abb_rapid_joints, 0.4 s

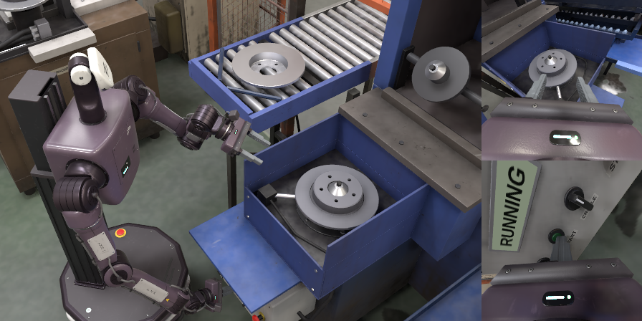R joints 11 10 -40 35 -14 29 -116, 471 -51 361, 64 64 -42, 10 -61 -79, 0. L joints 36 15 -34 129 10 -97 -170, 546 78 980, 87 -7 -48, -20 -96 -21, 60. Torso joints 530. Camera 692 -1074 2149, -13 68 -72, 98 18 0
T_ROB_R: MoveAbsJ [11.2,9.8,-39.8,34.7,-13.5,29.4,-115.9], vmax, fine, tool0;
T_ROB_R: g_MoveTo 0.0;
T_ROB_L: MoveAbsJ [35.7,15.4,-33.5,129.2,10.3,-97.4,-169.6], vmax, fine, tool0;
T_ROB_L: g_MoveTo 60.4;
Set_torso [530.1];

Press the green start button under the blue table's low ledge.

T_ROB_R: MoveAbsJ [10.9,10.1,-39.7,35.3,-13.6,29.2,-115.8], vmax, fine, tool0;
T_ROB_L: MoveAbsJ [35.7,15.4,-33.5,129.2,10.3,-97.4,-169.7], vmax, fine, tool0;
T_ROB_L: g_MoveTo 60.6;
